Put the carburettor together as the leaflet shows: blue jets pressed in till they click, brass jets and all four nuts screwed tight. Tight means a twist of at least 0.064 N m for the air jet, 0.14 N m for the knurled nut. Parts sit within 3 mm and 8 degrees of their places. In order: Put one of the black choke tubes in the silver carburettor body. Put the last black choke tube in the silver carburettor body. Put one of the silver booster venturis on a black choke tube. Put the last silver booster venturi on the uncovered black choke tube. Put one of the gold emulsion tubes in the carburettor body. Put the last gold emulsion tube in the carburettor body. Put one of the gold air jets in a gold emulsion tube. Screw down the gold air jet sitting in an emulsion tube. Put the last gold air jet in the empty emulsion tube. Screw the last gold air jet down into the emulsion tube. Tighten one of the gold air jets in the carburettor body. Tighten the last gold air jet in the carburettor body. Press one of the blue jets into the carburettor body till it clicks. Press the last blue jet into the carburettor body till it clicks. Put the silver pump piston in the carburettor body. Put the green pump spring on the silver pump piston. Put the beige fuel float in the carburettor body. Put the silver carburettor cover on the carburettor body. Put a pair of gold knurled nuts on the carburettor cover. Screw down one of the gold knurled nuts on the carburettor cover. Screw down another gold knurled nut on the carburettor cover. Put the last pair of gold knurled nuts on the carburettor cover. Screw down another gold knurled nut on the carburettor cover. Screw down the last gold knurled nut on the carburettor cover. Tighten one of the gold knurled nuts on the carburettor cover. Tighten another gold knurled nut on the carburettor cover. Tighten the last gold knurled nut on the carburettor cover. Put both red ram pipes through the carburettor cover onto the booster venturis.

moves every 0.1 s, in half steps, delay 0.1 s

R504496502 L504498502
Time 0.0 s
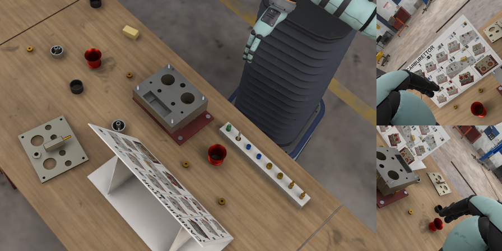C559 R505760541500600500443500418081t513490603i518589604m503589605e541662605 L564738453500600500557500582081t513510603i518411604m503410605e645708440

B503497497
L504496500 B512490490
B523481480
R488504497 B533472472
B539466466
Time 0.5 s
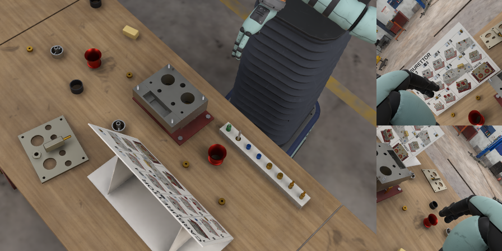C559 R495759545499600500439499421081t513490603i518589604m503589605e532662606 L550738454499600500562501578081t513510603i518411604m503410605e627708437

B543463463
R496500502 B543463463
B539466466
B532473472
B523481480
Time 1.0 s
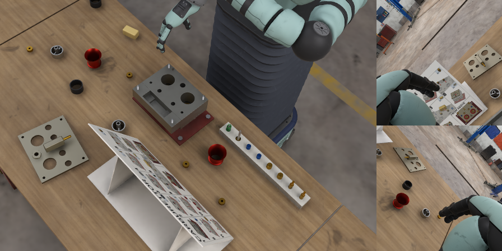C559 R464761557501600500429501430081t513490603i518589604m503589605e513662613 L506739459500600500571500570081t513510603i518411604m503410605e585707432

B511490490
hold
hold
hold
L496500500
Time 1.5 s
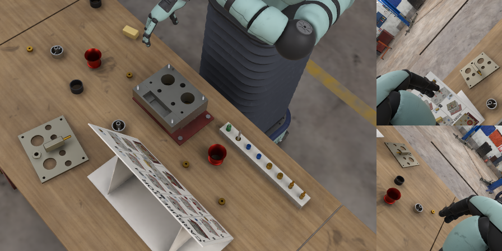C559 R463760559500600500428500431081t513490603i518589604m503589605e510662614 L504738460499600500573501569081t513510603i518411604m503410605e579708432

hold
hold
hold
hold
hold
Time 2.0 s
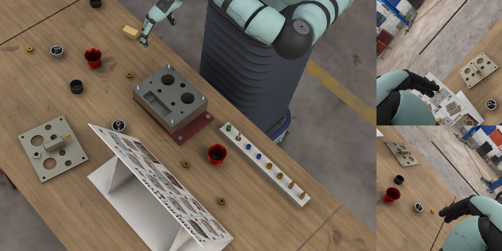C559 R461760559500600500428500431081t513490603i518589604m503589605e510662614 L502738461500600500573500569081t513510603i518411604m503410605e579708432

hold
R502504500 L502504500e500494500
R500518500e494522501 L498520500e504488500
R500534500e490538505 L500534498e504494498
R500544500e487552513 L502542498e504502496
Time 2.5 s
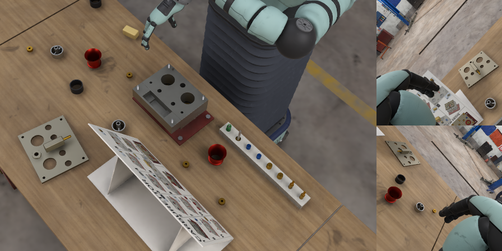C559 R461765559500600500428500431081t513490603i518589604m503589605e508667615 L502743460500600500573500569081t513510603i518411604m503410605e579706432

R504550500e486562516 L502552500502500500500e500514496
R504542500502500500500e493552509 L502542500e498516496
R504534500e500544502 L504532500e498518496
R504534500500500500500e502544502 L506534499e496520496
R504534500e502546504 L504534500e496520496
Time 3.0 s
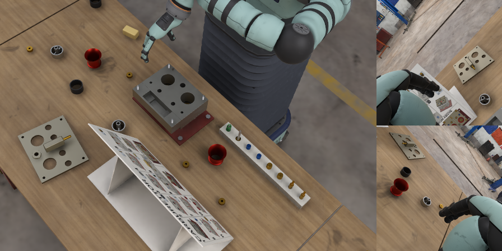C559 R461778559501600501428501431081t513490603i518589604m503589605e507681618 L502756460500600500573500569081t513510603i518411604m503410605e579711431

R504538500e501552510 L504536502e494520497
R502538500e500546500 L504532502e496516498
R500532500502500498500e505528475 L504522502e498510500
R502516500e505510475 L506504501498500500500e500494504
Re499502490 Le501490506
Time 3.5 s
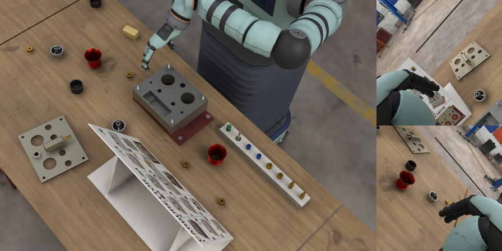C559 R461787558502600501428502431081t513490603i518589604m503589605e509690615 L502764460500600500573500569081t513510603i518411604m503410605e579713430

hold
hold
hold
L503500486
L509498469
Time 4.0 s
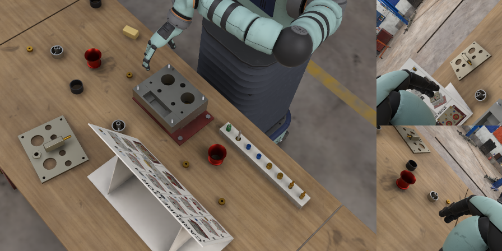C559 R461787559502600501428502431081t513490603i518589604m503589605e509690616 L502763460500600499573500569081t513510603i518411604m503410605e579713430

L523496445
L532494424500502502500
L536494416
L536496416
L534494418
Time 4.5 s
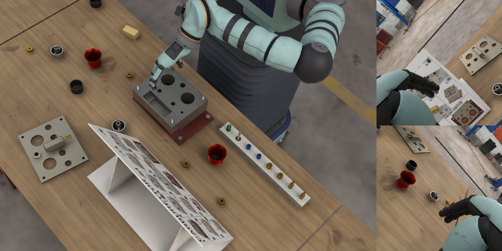C559 R461787558502600501428502431081t513490603i518589604m503589605e509690616 L509762440499600500573501568081t513510603i518411604m503410605e594717422

L532494418500502498500
L530496419
L530500419
L530500420
L530496420500502502500
